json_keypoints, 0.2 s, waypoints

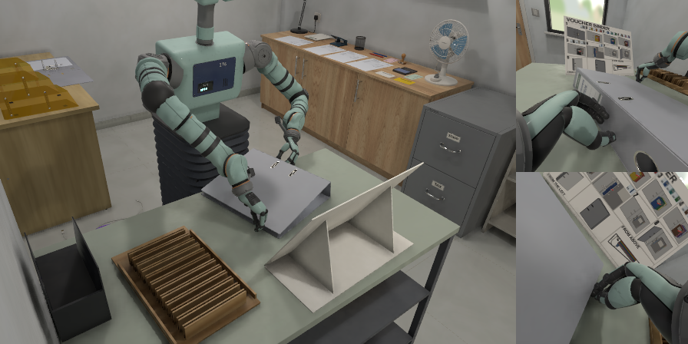R 628 -191 817, 4 -1 -100, 99 11 3, 0, tips 11 42 102, 21 39 103, 2 44 106. L 414 86 842, 1 -80 -61, -100 -1 -1, 22, tips 10 -21 104, 18 -54 104, 4 -56 105. Base. Camera 1357 -791 1601, -66 54 -53, 62 79 3
{"right": {"points": [624.2, -189.6, 937.2, 618.5, -191.7, 817.0, 638.3, -189.5, 817.7], "thumb": [11.2, 42.2, 101.9], "index": [21.0, 38.8, 103.5], "middle": [2.3, 43.5, 105.7]}, "left": {"points": [412.7, 181.6, 914.4, 393.0, 86.0, 841.5, 434.7, 86.2, 841.9], "thumb": [10.5, -20.9, 104.1], "index": [18.4, -53.9, 104.0], "middle": [3.7, -56.5, 105.4]}, "base": [0.0, 0.0, 0.000]}

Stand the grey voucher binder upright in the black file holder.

{"right": {"points": [629.7, -154.7, 936.5, 628.2, -158.1, 816.1, 648.0, -154.5, 817.5], "thumb": [8.9, 39.7, 102.1], "index": [22.0, 40.5, 104.6], "middle": [2.2, 43.8, 105.6]}, "left": {"points": [404.8, 191.2, 918.0, 378.4, 99.6, 841.3, 426.1, 97.8, 841.9], "thumb": [10.5, -20.1, 104.1], "index": [18.1, -64.7, 104.4], "middle": [3.7, -57.2, 105.7]}, "base": [-0.2, 0.1, 0.000]}
